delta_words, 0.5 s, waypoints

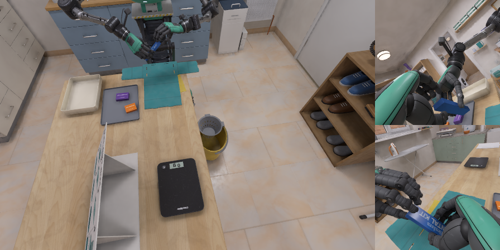R -213 610 904, 64 70 31, 41 4 -91, 25, tips 16 28 124, 20 68 125, 4 68 124, -13 67 121, -28 66 109. L -165 565 924, -67 64 -37, 57 77 30, 37, tips 15 -21 124, 21 -73 126, 4 -73 125, -13 -73 122, -27 -75 109. Base. Camera 1657, -2 83 55, 100 2 0

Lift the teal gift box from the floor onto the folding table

R right 3 down 15 near 14 tipnear 3 cw 3 tipleft 7 close 15t500519494i500489497m500496499r500497500l500500500 L right 68 up 13 away 26 tipaway 0 open 1t500500500i500500500m500500500r500500500l500501500 B500500500
